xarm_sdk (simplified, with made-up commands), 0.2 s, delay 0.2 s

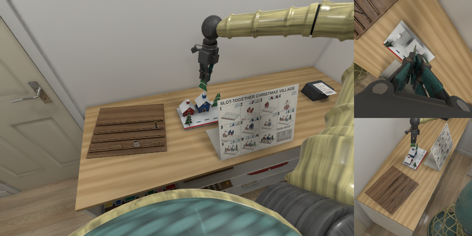R 713 -443 256, 0 0 -100, 36 -93 -1, 2. Base. Head -24 49. Camera 122 -33 741, 61 -26 -75, -40 -92 0
arm.set_servo_cartesian([712.5, -443.1, 255.7, -179.7, 0.0, 20.8])
arm.set_gripper_position(18)
base.move(0.0, 0.0, 0.0)
head.move(-23.5, 48.5)

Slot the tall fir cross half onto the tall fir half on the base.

arm.set_servo_cartesian([703.1, -526.4, 248.0, -180.1, 0.2, 5.2])
arm.set_gripper_position(0)
base.move(-0.1, 0.0, 0.0)
